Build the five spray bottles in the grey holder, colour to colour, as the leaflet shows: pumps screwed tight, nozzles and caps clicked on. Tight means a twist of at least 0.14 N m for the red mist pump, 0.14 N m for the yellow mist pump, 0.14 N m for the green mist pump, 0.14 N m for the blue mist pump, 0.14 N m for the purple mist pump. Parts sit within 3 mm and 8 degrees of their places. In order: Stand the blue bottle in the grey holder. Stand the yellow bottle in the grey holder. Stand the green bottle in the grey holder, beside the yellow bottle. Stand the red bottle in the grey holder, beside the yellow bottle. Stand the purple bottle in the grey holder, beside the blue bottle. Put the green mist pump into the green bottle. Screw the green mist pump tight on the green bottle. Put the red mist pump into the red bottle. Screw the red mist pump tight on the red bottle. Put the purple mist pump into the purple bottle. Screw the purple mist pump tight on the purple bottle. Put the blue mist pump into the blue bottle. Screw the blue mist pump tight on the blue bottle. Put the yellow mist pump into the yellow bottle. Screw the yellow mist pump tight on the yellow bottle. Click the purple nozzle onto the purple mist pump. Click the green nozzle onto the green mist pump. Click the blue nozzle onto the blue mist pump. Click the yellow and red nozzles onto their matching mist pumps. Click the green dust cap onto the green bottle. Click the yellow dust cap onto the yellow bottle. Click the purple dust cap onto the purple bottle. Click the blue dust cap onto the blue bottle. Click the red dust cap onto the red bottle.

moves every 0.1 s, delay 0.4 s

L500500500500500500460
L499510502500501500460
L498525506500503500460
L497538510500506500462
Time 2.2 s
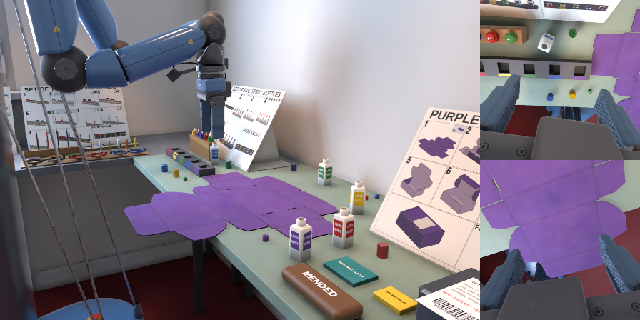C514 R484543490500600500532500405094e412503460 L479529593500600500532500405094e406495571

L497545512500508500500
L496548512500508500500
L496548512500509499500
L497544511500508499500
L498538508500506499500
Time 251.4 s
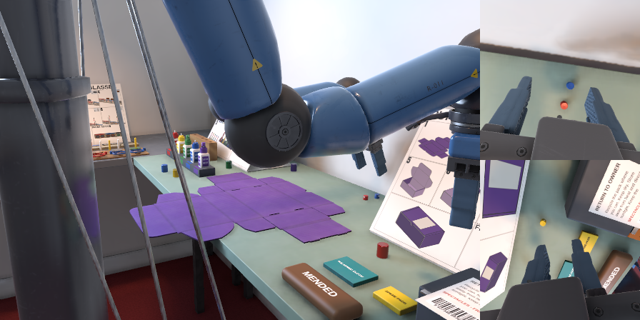C514 R582558388500600500444500417030e509517363 L590573514538591518543500410068e496521470

hold
hold
L504509493500503500462
L508519487500507500500
L508526488500508499500
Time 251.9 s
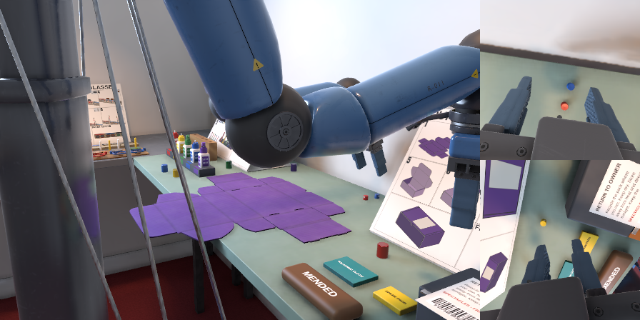C514 R582558388500600500444500417030e509517363 L591573514538591518543500410068e496521470

L505528492500508499500
L501525496500505500500
L500519499500502500500
L499511499
hold
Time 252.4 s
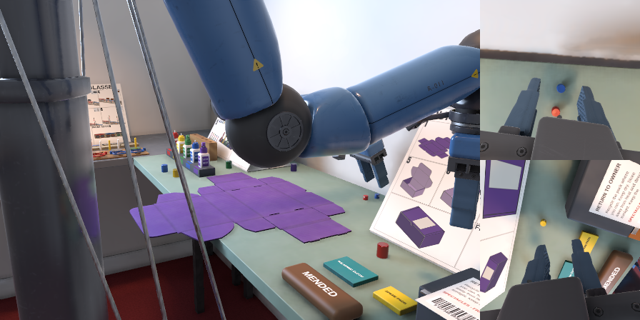C514 R583558388500600500444500417030e509517363 L593582509539591514534500406041e497521470

hold
L500499500500500500470
hold
hold
hold
hold
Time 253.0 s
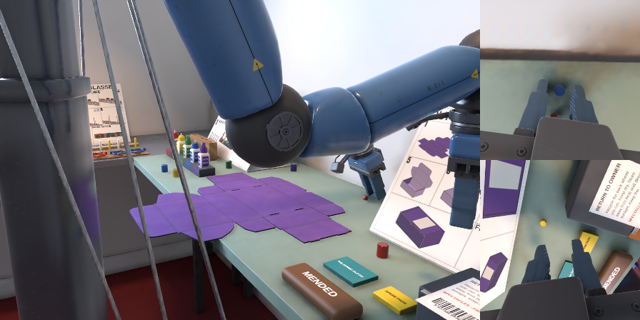C514 R582558388500600500444500417030e509517363 L593589509540591513531500405030e498520470

hold
L500497500
L500485500
L500472500
L499467500
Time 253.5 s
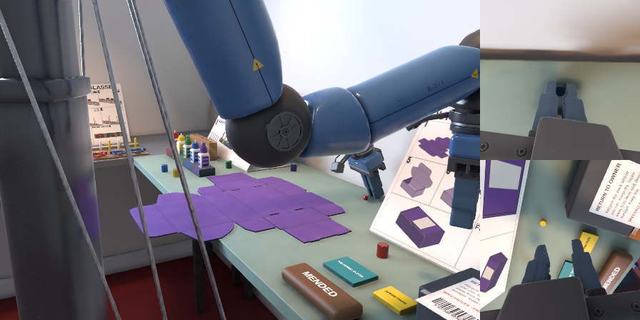C514 R582558388500600500444500417030e509517363 L594589509540591513531500405011e498520470

L499469500
L500481500
hold
hold
hold
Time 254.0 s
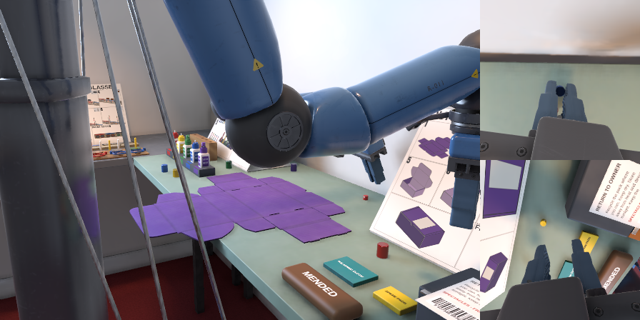C514 R582558388500600500444500417030e509517363 L593577509540591513531500405011e497521470

L485498509
L470495517
L461494522
L457494525
L455494526
